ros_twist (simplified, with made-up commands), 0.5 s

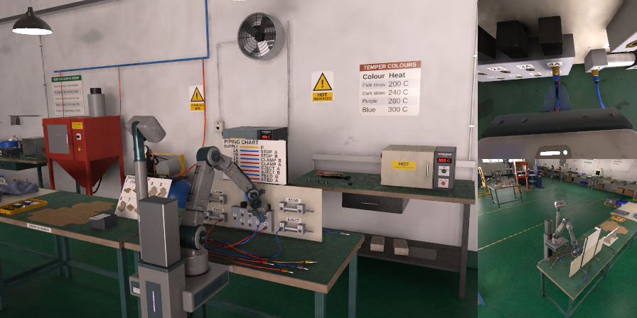R 609 -83 931, 50 0 -86, 0 -100 0, 5. Base. Camera -1316 -1062 1625, 85 50 -16, 50 -87 -3

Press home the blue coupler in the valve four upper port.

twist: {linear: {x: 0.005, y: 0.000, z: 0.003}, angular: {x: 0.00, y: 0.01, z: 0.00}}
gripper: {position: 0.020}
cmd_vel: {linear: {x: -0.001, y: 0.000}, angular: {z: 0.000}}
